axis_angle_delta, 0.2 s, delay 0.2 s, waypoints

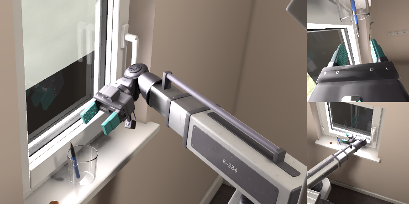R 546 -97 166, 17 91 -38, -98 18 -1, 63. Camera -55 885 863, 36 -80 -48, -89 -45 8

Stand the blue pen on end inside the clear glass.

position: -0.1 -0.6 0.3; rotation: 0.91 0.38 0.16 0.6; gripper: 9.4
